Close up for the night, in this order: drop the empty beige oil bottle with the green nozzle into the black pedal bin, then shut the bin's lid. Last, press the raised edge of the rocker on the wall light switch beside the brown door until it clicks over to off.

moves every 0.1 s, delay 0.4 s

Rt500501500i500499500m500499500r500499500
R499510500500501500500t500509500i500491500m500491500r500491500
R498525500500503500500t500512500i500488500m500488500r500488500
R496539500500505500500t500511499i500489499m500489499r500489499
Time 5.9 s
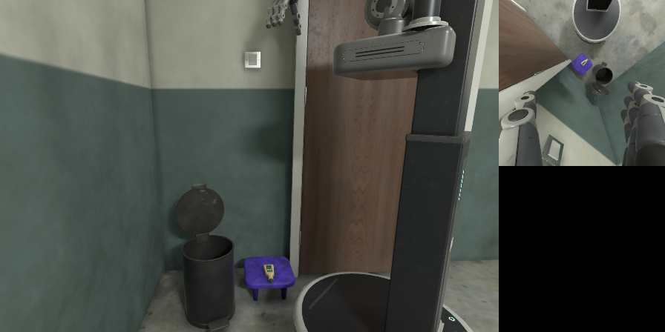C512 R536413569501600499433500426152t500408676i530590678m500590678r470590678e583336483

R494546500500506500500t500508499i500490499m500490499r500490499
R495551499500507500500t500507500i500489500m500489500r500489500
R496553499500507500500t500506500i500488500m500488500r500488500
R496553499501507501500t500507500i500488500m500488500r500488500
R495551499501507501500t500507499i500489500m500489500r500489500
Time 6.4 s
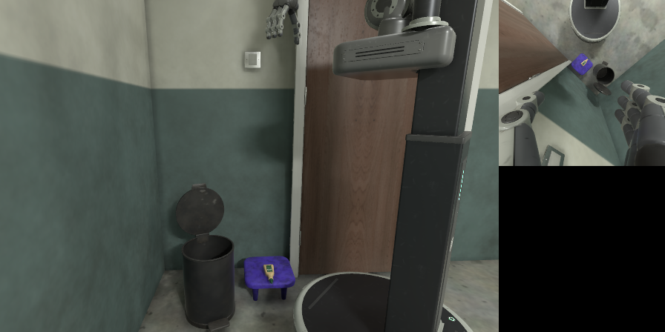C512 R535425569501600498429499430133t500420676i530577678m500577678r470577678e581337485

R495551499501506501500t500508499i500495500m500495500r500495500
R495552499501506500500t500509499i500496500m500496500r500496500
R495553499501507500500t500510500
R495553498500507501500t500502501i500496500m500496500r500496500
R495553498500507501500t500511501i500492500m500492500r500492500
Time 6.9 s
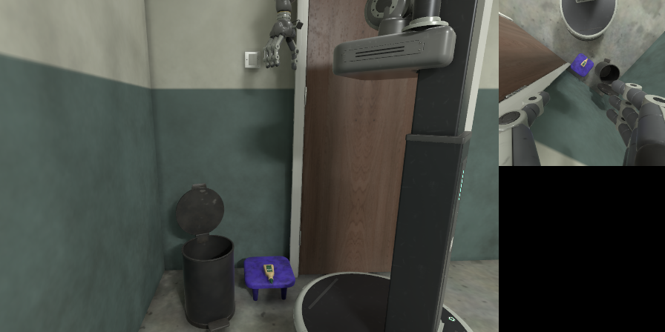C512 R532454569501600498420499440106t500430676i530560678m500560678r470560678e574340491

R496552499501507501500t500501500i500499500m500499500r500499500e476518519
R496551500501506501500t500513499i500496500m500496500r500496500
R497551499501506501500t500500499i500504500m500504500r500504500
R498551499501507500500
R497550498501507500500
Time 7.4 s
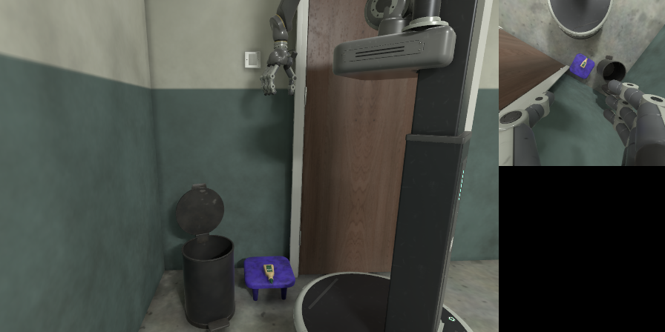C512 R529483568501600497413500451090t500440677i530553678m500553678r470553678e563347502

R496551499501507501500
R498552500501507501500
R499552501500507501500
R497551502500506501500e485536522
R496550502501506501500
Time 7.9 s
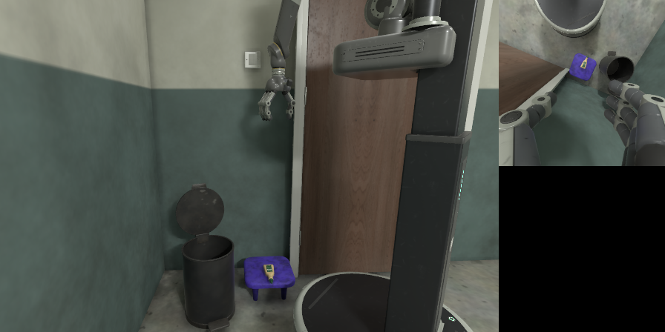C512 R527511567501600498407500463091t500442676i530556678m500556678r470556678e551360513

R497549501501507500500
R497550501501507501500
R495550500501507501500
R494551499501507501500
R493553497501506501500
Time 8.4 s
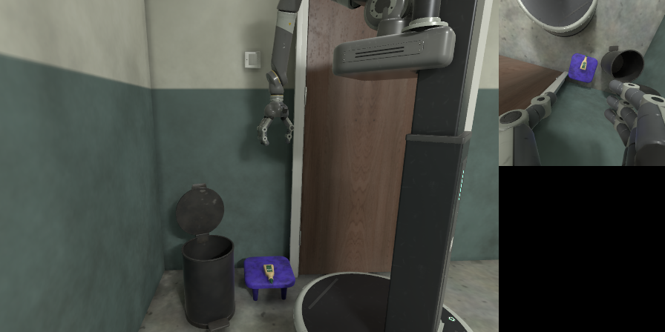C512 R526539568501600498403500475091t500442675i530557678m500557678r470557678e542380526

R494554497500506500500
R494554500500507500500
R495550501501506501500
R496545500501505501500e496543503
R498530500501504501500
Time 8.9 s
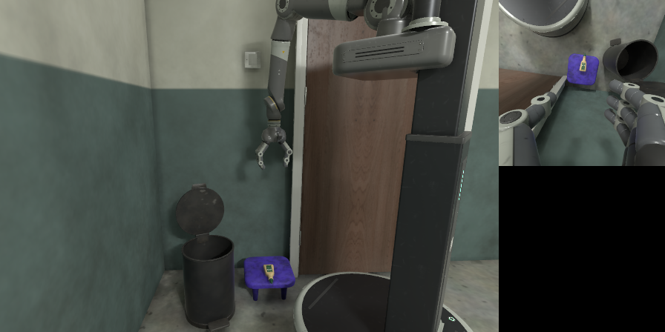C512 R523565567500600498401500486092t500442675i530557678m500557678r470557678e536403534

R499513499
hold
hold
hold
hold
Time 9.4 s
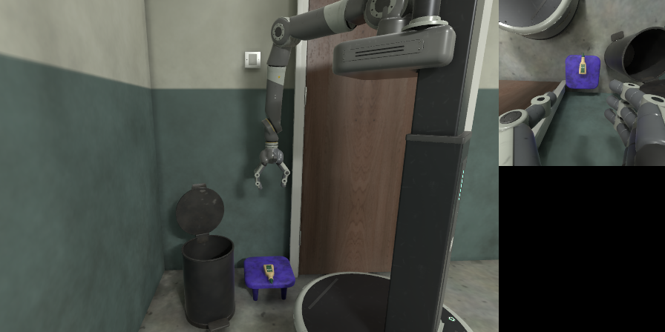C512 R521590567500600498400500497092t500442675i530557678m500557678r470557678e532427536

hold
R500502501
R500506500e499506499
R500509500e499509499
R500512500e500512500
R500515501e501515500
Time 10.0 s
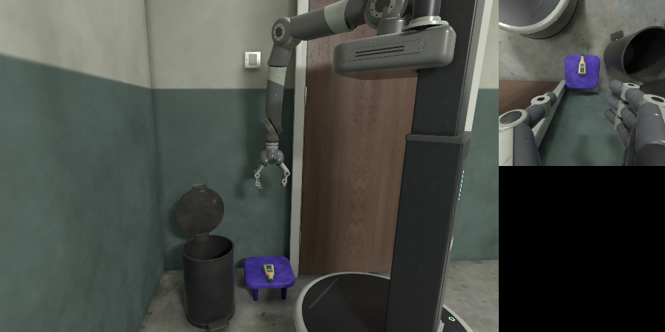C512 R521590567500600499400500497092t500442675i530557678m500557678r470557678e532427537

R501520500e500520500
R500522500e500522500
R500524500e500524500
R500525500e500525500
R500523500e500523500
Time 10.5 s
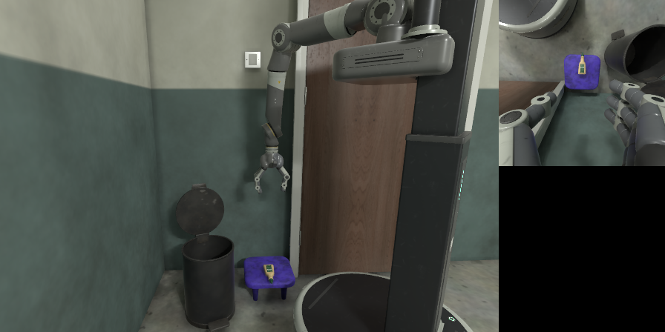C512 R521596567500600499400500497092t500442675i530557678m500557678r470557678e532434537

R500521500e500521500
R500520499e500520500
R500522500e500522500
R500522500e501522500
R500522500e501522500
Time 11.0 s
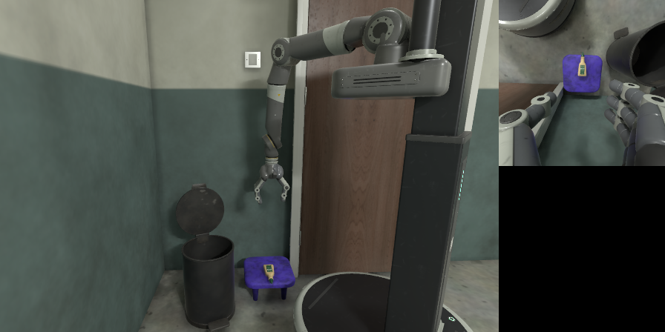C512 R521609567500600498400500497092t500442675i530557678m500557678r470557678e532447537

R500521500e500522500
R500522500e500522500
R500522500e500522500
R500521500e500521500
R500520500e500520500
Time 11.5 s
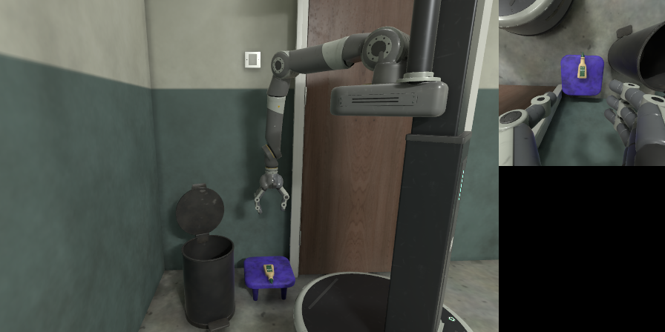C512 R521621567500600499400500497092t500442675i530557678m500557678r470557678e532459537

R500519500e500519500
R500517500e500517500
R500516500e500516500
R500516500e501516500
R500519500e501519500
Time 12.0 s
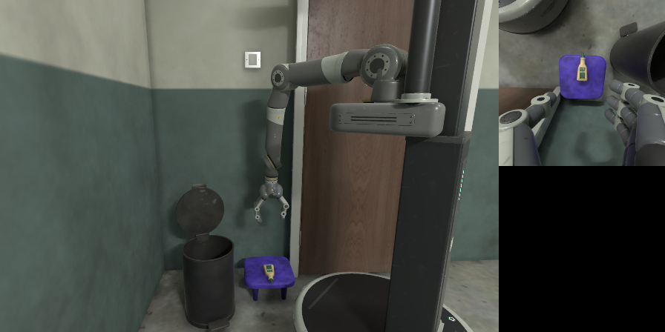C512 R521633567500600499400500497092t500442675i530557678m500557678r470557678e532470537

R500521500e500521500
R500520500e500520500
R500518500e500518500
R500516500e501516500
R500520500e500520500
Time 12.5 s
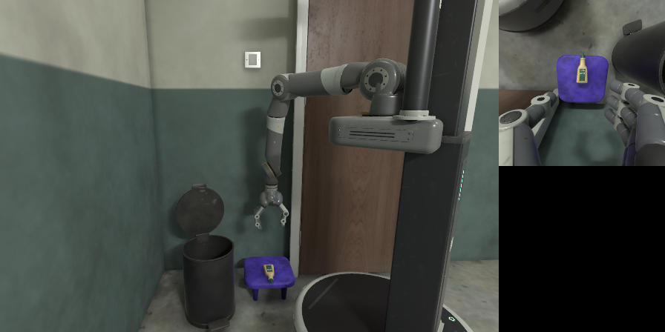C512 R521643567500600499400500497092t500442675i530557678m500557678r470557678e532480537

R500521500e500521500
R500519500e500519500
R500517500e500518500
R501520500e500520500
R500522500e500522500
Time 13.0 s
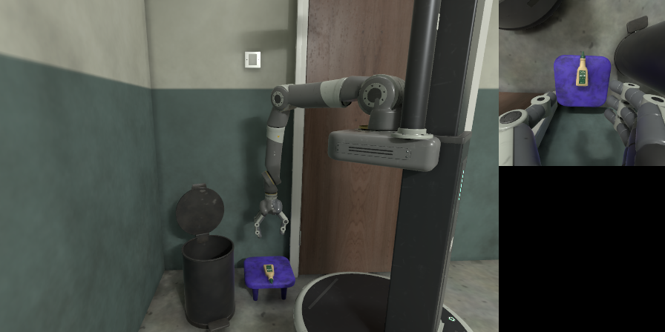C512 R521653567500600499400500497092t500442675i530557678m500557678r470557678e532491537

R500521500e500521500
R500519500e500519500
R500517500e500517500
R500516500e501515500
R500515500e500515500
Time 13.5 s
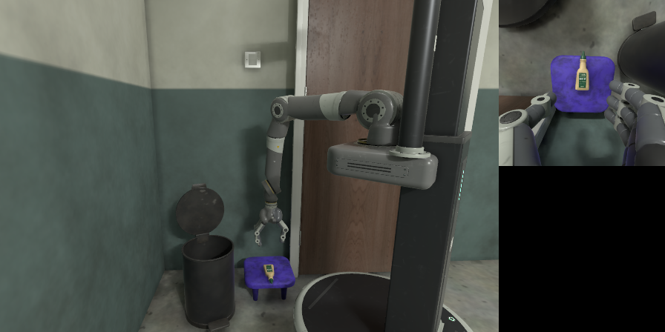C512 R521664567500600499400500497092t500442675i530557678m500557678r470557678e532502537

R500514500e500514499
R500511500e500512500
R500508500
R500504500
R500502500
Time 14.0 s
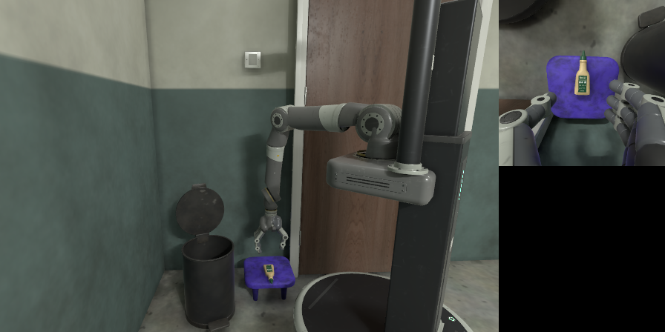C512 R521674567500600499400500497092t500442675i530557678m500557678r470557678e532511537

hold
hold
hold
R500518505
R499535510500499500500
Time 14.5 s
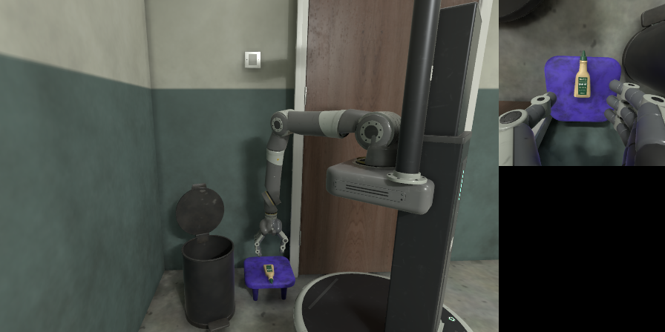C512 R521678567500600499400500497092t500442675i530557678m500557678r470557678e532515537

R499542511
R498539510
R499536505500499501500
R499532502
R500527500
R500523499501500500500
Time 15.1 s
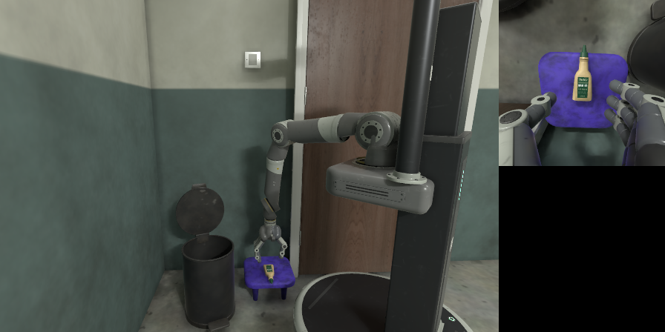C512 R520690571500600498400500496092t500442675i530557678m500557678r470557678e533528537

R500513499
hold
hold
R500500500
Rt500505500i500496500m500496500r500496500
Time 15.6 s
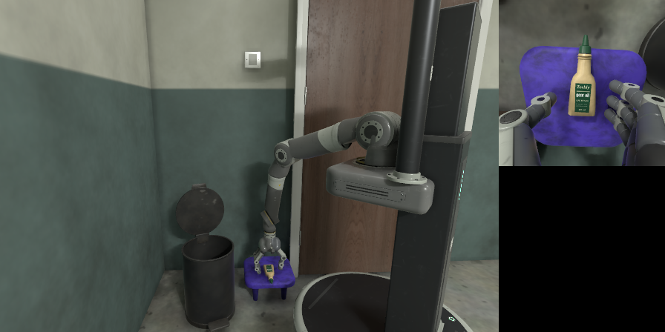C512 R520706572500600498400500496092t500442675i530557678m500557678r470557678e536547534

Rt500513500i500488500m500488500r500488500
Ri500488500m500488500r500488500
Rt500512500i500488500m500488500r500488500
Rt500511500i500488500m500488500r500488500
Rt500511500i500488500m500488500r500488500
Rt500511500i500488500m500488500r500488500
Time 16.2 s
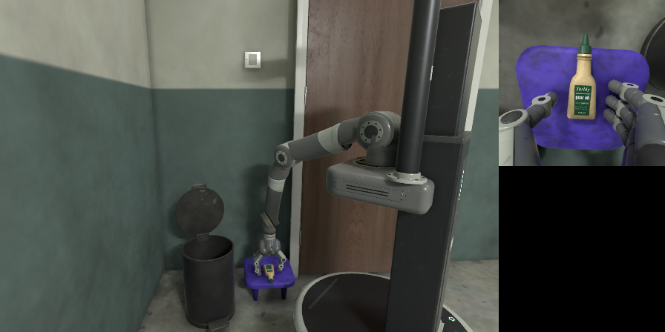C512 R520707572500600498400500496083t500446676i530553678m500553678r470553678e536548534

Rt500512500i500489500m500489500r500489500
Rt500505499i500498499m500498499r500498499
Rt500515496i500495498m500494498r500494498
Rt500525491i500490496m500489496r500488496
Rt500527490i500487496m500486496r500486496
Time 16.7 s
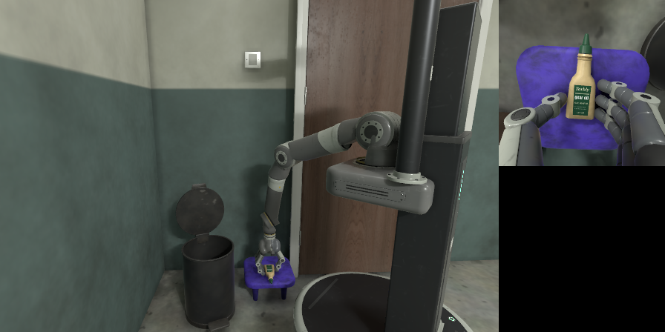C512 R520707572500600498400500496048t500462676i530534678m500534678r470534678e536548534

R500499500t500528490i500485496m500484496r500483496
R500491501
R500481501
R498470501
R497464499e490461503
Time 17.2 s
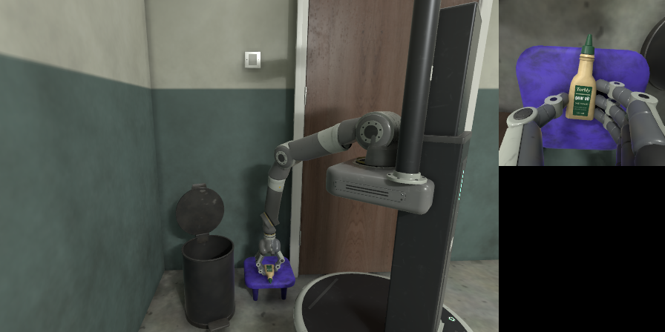C512 R520707572500600498400500496043t500466675i530532677m500532678r470533678e536548534

R494459498
R492456498
R489455497
R487456495
R485455494
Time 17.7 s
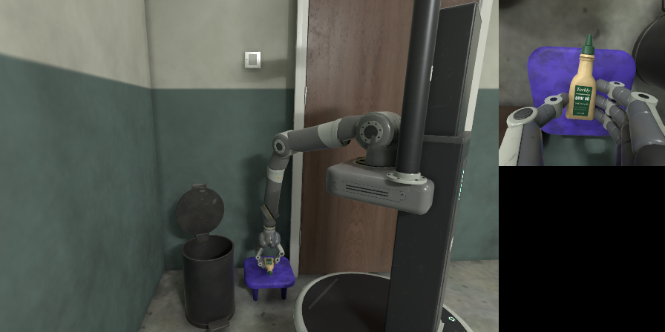C512 R519695572499600499400499496043t500466675i530531677m500532678r470533678e534535536

R484454494
R485457494e489464482
R487463495
R492478496
hold
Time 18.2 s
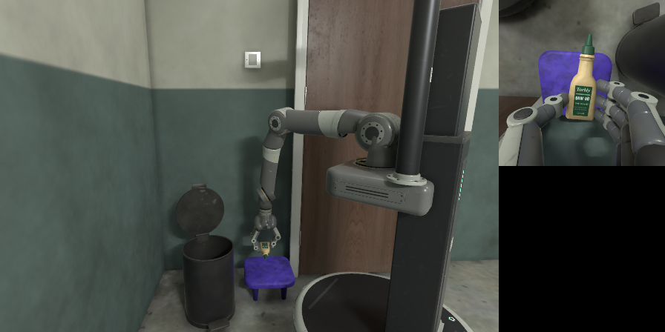C512 R513671569499600499400499496043t500466675i530531677m500532678r470533678e529511533

hold
hold
R485491496500498501500
R469482492501496502500
R460476490502495502500
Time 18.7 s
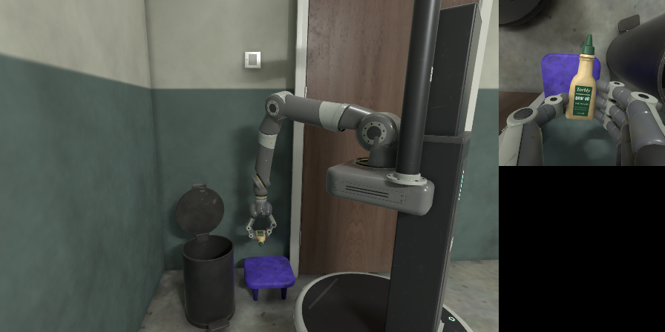C512 R508655567500600499400500496042t500466675i530531677m500532678r470533678e526497527

R459475490502495502500
R457475490502495502500
R456478490501494502500
R455482490501494502500e487498478
R455485491502495502500
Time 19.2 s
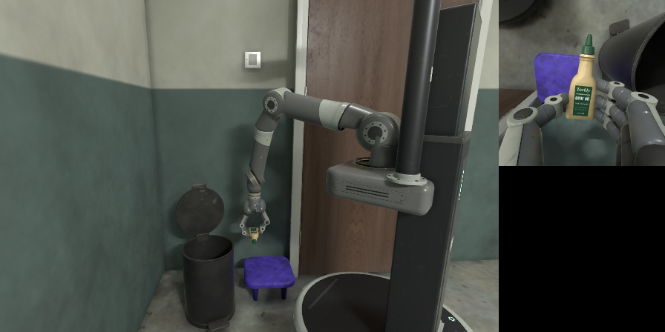C512 R497649564498600500400498491042t500466675i530531677m500532678r470533678e523494521

R454488490502495503500
R454492491502495503500
R453498490502494503500
R454507488502494503500
R461520490501496502500
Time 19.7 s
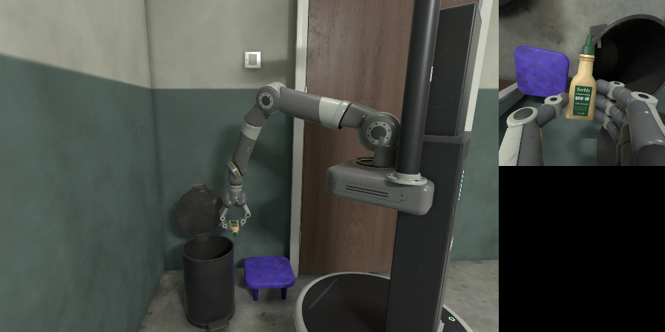C512 R472638559493600503402494480042t500466675i530531677m500532678r470533678e516491509

R471531493501497502500
R484534497
R494529500
R499517501
hold
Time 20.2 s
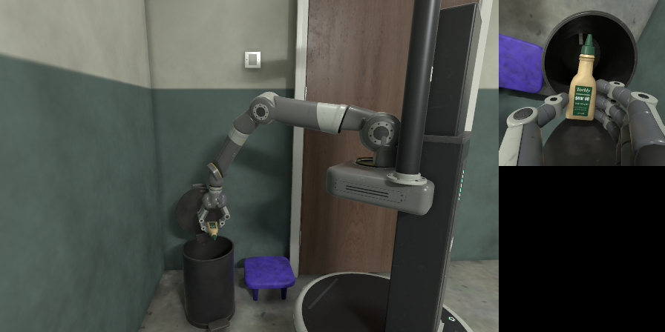C512 R448639553489599505405491471042t500466675i530531677m500532678r470533678e510502503

R500500500
hold
Rt500521494i500489498m500488497r500487497
Rt500507498i500496499m500496499r500495499
Rt500499500i500501500m500501500r500501500
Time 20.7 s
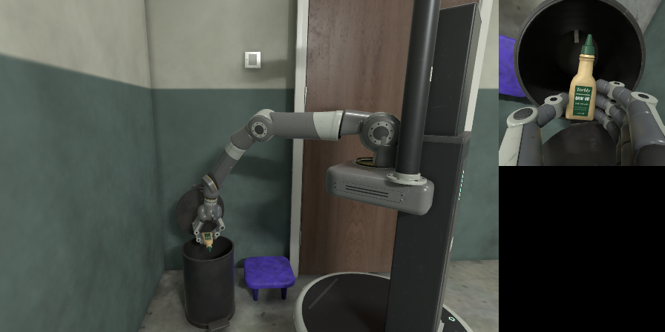C512 R444652552488599505405490469042t500466675i530531677m500532678r470533678e508515503

Rt500498500i500502500m500502500r500502500
Rt500497500i500503500m500503500r500503500
Rt500497500i500504500m500504500r500504500
Rt500487500i500512500m500512500r500512500
Rt500483500i500517500m500516500r500516500
Rm500514500
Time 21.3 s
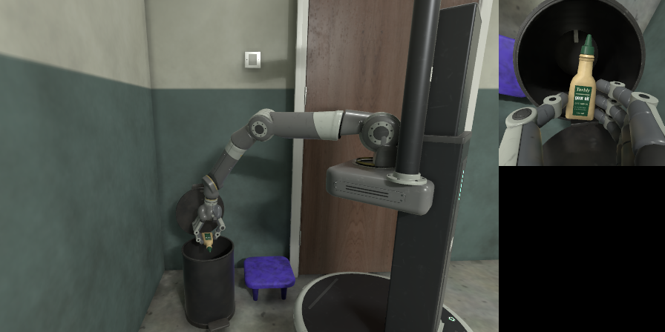C512 R444652552488599505405490469047t500464675i530533678m500534678r470534678e508515503

Rt500492500
hold
hold
hold
hold
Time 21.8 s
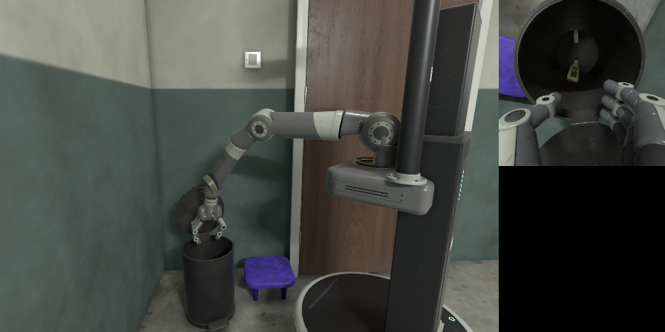C512 R444652552488599505405490469076t500449675i530549678m500549678r470550678e508515503

R503484501499501502500t500509500i500491500m500491500r500492500
R507467503498503505500t500513500i500488500m500488500r500488500e505461504
R514456508498504506500i500488500m500488500r500488500
R523456510498504506500t500512500i500488500m500488500r500488500
R530457514498504507500t500511500i500488500m500488500r500488500
R534459515497505507500t500511500i500488500m500488500r500488500
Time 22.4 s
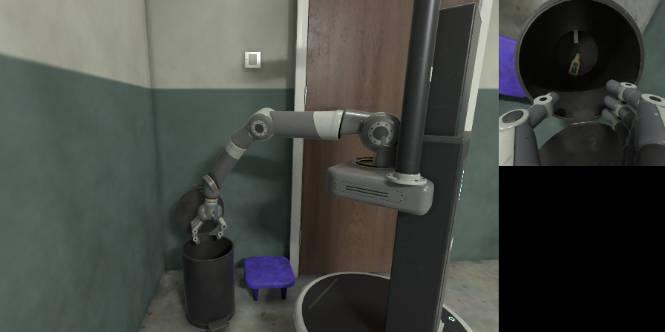C512 R444650552487599505405488470079t500448675i530550678m500550678r470551678e509512504

R536460514497505506500t500512500i500488500m500488500r500488500
R536460513497504506500t500512500i500489500m500488500r500488500
R535462517497504507500t500511500i500488500m500488500r500487500
R533464523496505508500t500510500i500495500m500495500r500494500
R525467532496505509500t500505500i500495500m500495500r500495500
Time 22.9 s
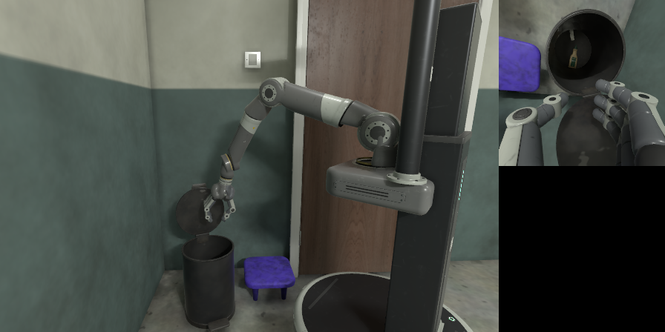C512 R457626558474596503406475479043t500465676i530531678m500531678r470531678e521483513

R514471541496506509500t500504500m500497500
R501480548496506509500t500505498i500496499m500496499r500495499
R491488552497505509500t500502500i500499500m500499500r500499500
R485496553497505508500t500506498i500497499m500497499r500496499e504529523
R480502552497505508500t500500501i500500501m500500501r500501500
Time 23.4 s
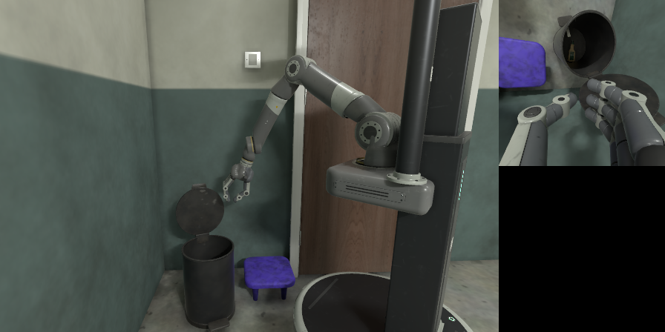C512 R474605570460592502409460489015t500480676i530518678m500518678r470518678e547464528

R475509548498505508500t500499501r500501500
R473514542499505508500m500501500
R470521524
R469527505500501502500
R471529489
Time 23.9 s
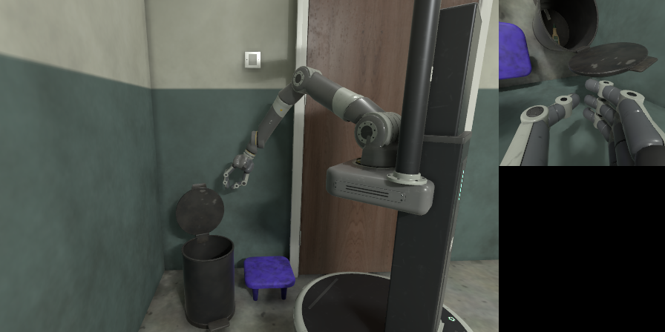C512 R469599594448585501415448499007t500484675i530514677m500515678r470514678e553475540

R478526481501501501500
R492515475
R505505471
R512498469e512473499
R513499467
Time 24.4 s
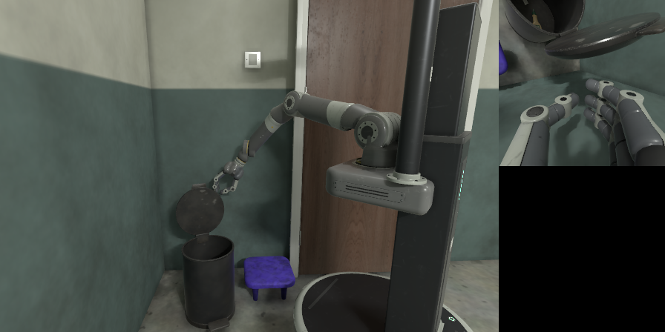C512 R452611607442581501419442505009t500483676i530515679m500515678r470515678e545497544

R513502466i500500499
R514504468
R514506469i500499499
R514506469
R513508470
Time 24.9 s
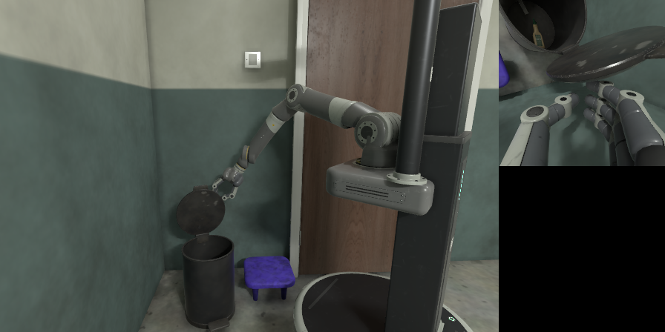C512 R454614591441580502420441505009t500483676i530516679m500515678r470515678e549489544

R512511471
R512514472
R511513475
R507508485
R502503495
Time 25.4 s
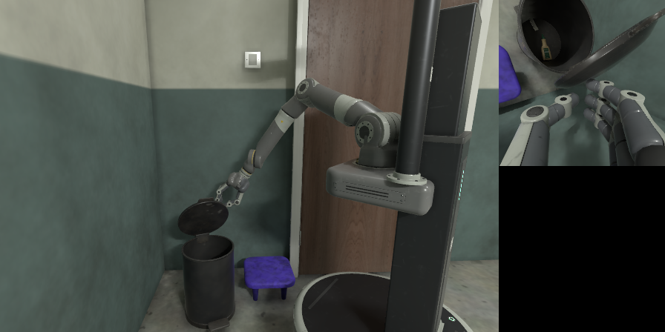C512 R461616576441581502420441505009t500483676i530515678m500515678r470515678e561484548

hold
hold
hold
hold
hold
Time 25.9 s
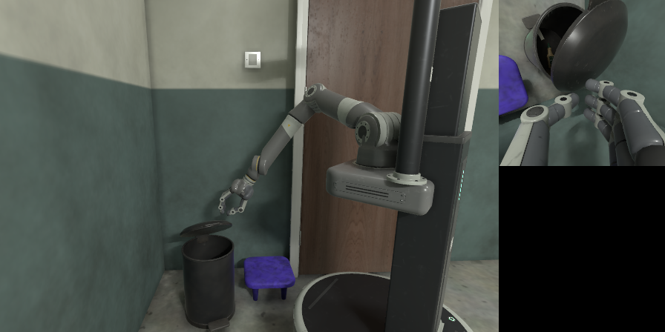C512 R466622564441581502420441505009t500483676i530515678m500515678r470515678e569489553

R506484495504501499500
R513468491507502497500e512467492
R516455488509503496500
R517452487510504495500
R519450486511504495500
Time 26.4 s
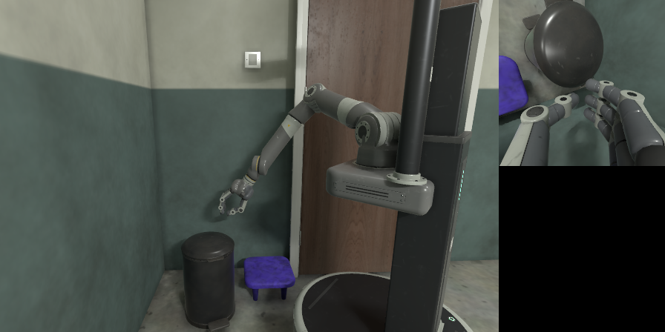C512 R466622564441581502420441505009t500483676i530515678m500515678r470515678e569489553

R518449486511503495500e500444460
R518450487511503495500
R518451487511504495500e497446447
R518450488511504494500e498449441
R519450490511504494500
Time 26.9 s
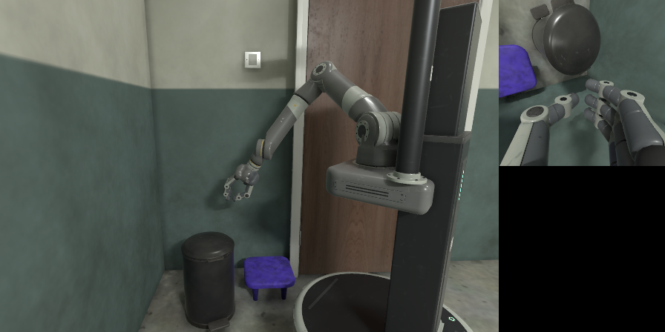C512 R474602559446582517416445501009t500483676i530515678m500515678r470515678e574465543

R518449495511504495500
R517447500511504495500
R513446503511504494500
R509446505511504494500
R506447509511504495500
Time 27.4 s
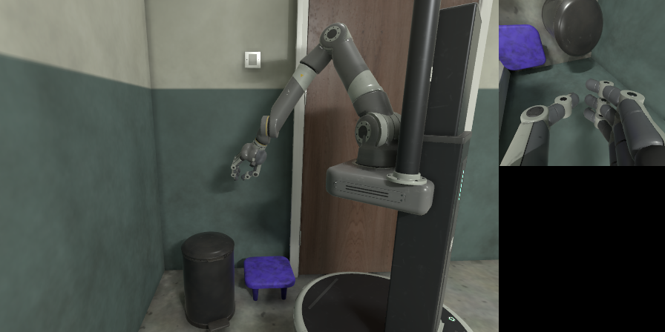C512 R485575553455581538412453496009t500483676i530515678m500515678r470515678e575438515

R505448512511504495500
R504448515512504495500
R504448518512504495500
R504448518511504495500
R504448516511504495500
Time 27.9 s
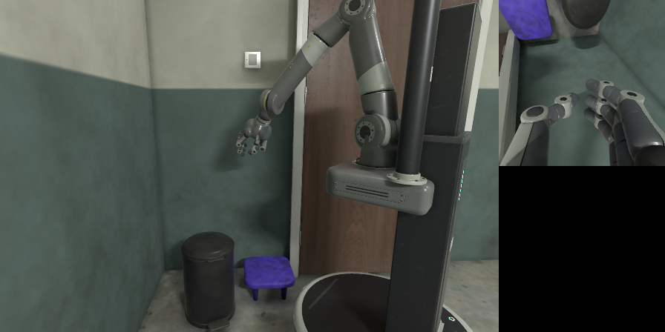C512 R493543555466574559407463493009t500483676i530515678m500515678r470515678e582424485

R504448516511504495500
R503448517511504495500
R503447519511504495500
R503447520512504495500
R503448520512504496500
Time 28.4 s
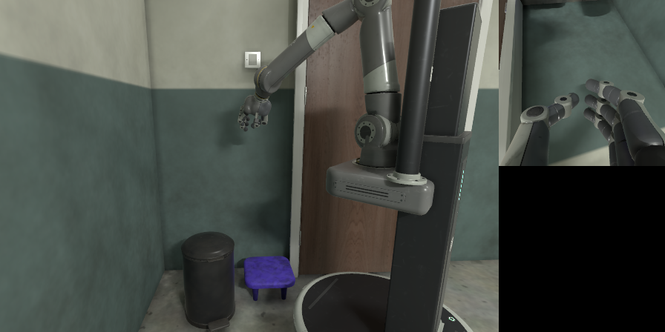C512 R495517564476563573404472493009t500483676i530515678m500515678r470515678e587422473

R504448519511504496500
R505449518511504496500
R505450517512504495500
R504451518512504495500
R504451520512503496500
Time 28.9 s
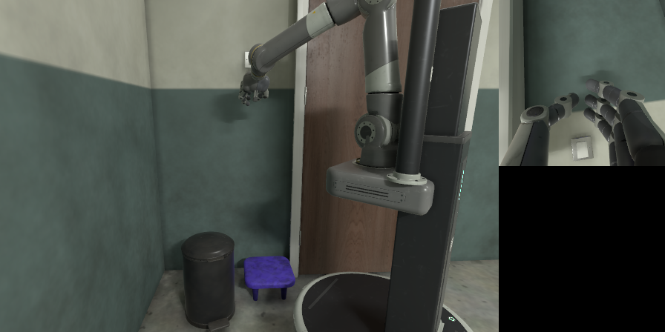C512 R498485575487547587402483495009t500483676i530515678m500515678r470515678e589422470

R502452521512503496500
R500452521512504495500
R499452521511504495500
R501452522511503496500e494502518
R501458523508502498500
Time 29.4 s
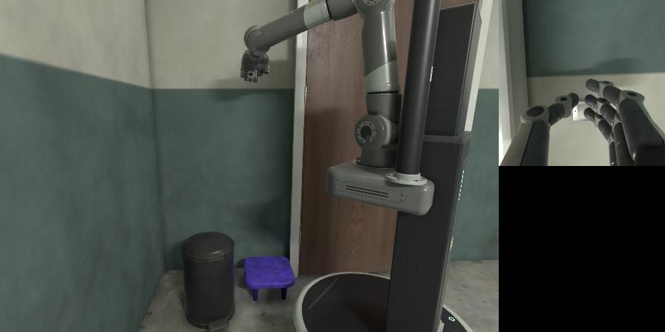C512 R500457586497529596400492499009t500483676i530515678m500515678r470515678e588422472

R500468524
R498482516
R500494506
hold
hold
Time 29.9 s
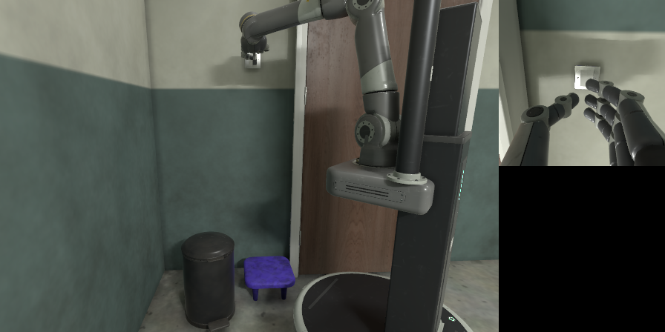C512 R501433596504512599400499505009t500483676i530515678m500515678r470515678e584423481

hold
Rt500506501i500500503m500499502r500499502
Rt500529499i500498507m500497505r500496504
Rt500552490i500503510m500496509r500496509
Rt500554484i500495507m500501509r500502509
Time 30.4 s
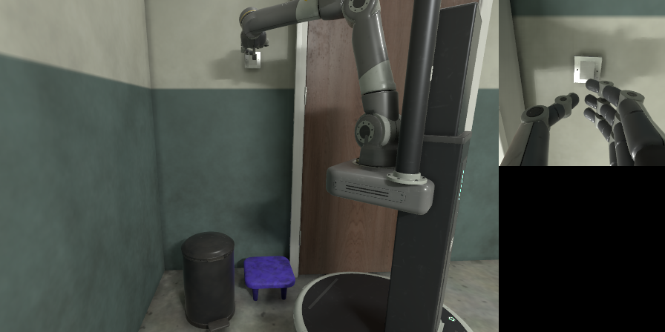C512 R501426602505510599400499505009t500483676i530515678m500515678r470515678e583424483

Rt500545480m500493504r500496504
Ri500494500m500487500r500492500
Rt500524484i500495500m500482499r500494500
Rt500511494i500495497m500478496r500496497
Rt500503497i500493484m500468482r500495485
